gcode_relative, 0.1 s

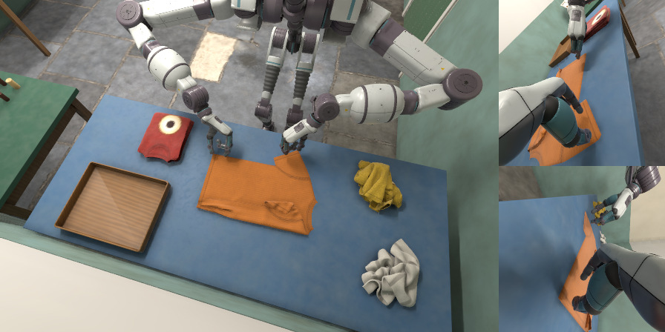R 645 -187 49, 70 3 -71, -3 100 2, 25, tips 21 25 153, 22 87 155, 9 54 93. L 554 128 50, 21 12 -97, -55 83 -1, 24, tips 22 -28 153, 22 -89 155, 9 -54 93. Base. Camera 1092 94 1053, -38 -12 -92, -26 96 -2

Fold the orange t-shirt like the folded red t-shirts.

T1 G91 G1 X0.2 Y-0.4 Z-2.7 A0.0 B0.0 C0.0 S22.4
T1 M100 (thumb) 0.9 6.6 -1.0
T1 M100 (index) 1.3 -8.5 -1.0
T2 G91 G1 X-0.2 Y-0.3 Z-2.1 A0.0 B0.0 C0.0 S23.9
T2 M100 (thumb) -0.1 2.6 1.0
T2 M100 (index) -0.4 -1.6 1.0
T2 M100 (middle) -1.0 0.0 1.0
